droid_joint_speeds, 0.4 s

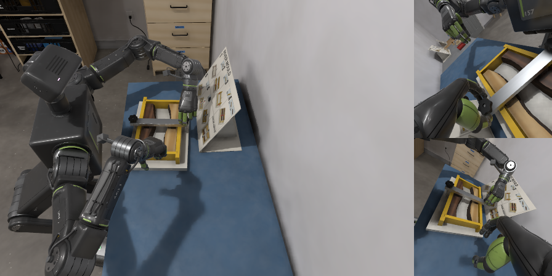R joints 150 78 -111 131 122 -73 4, 300 -216 185, 0 0 -100, 60 80 0, 49, tips 15 15 125, 24 79 125, 7 79 125, -10 40 66, -21 39 59. L joints 106 27 -96 81 136 -74 -61, 462 30 108, 0 0 -100, 35 94 0, 35, tips 15 -22 124, 24 -72 125, 6 -73 126, -10 -40 66, -21 -39 60. Torso joints 282. Base. Camera 334 -766 946, 18 61 -77, 97 -24 4

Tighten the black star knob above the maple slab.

[0.00, 0.00, 0.00, 0.00, 0.00, 0.00, 0.00, 0.49, 0.000, 0.000, 0.000, 0.000, 0.000, 0.000, 0.000, 0.000, 0.000, 0.000, 0.000, 0.000, 0.000, 0.000, 0.000, 0.00, 0.00, 0.00, 0.00, 0.00, 0.00, 0.00, 0.83, 0.001, -0.028, -0.007, -0.002, 0.018, -0.004, 0.000, 0.013, -0.005, 0.000, 0.000, -0.005, 0.000, 0.000, -0.004, 0.000, 0.000, 0.000, 0.000]
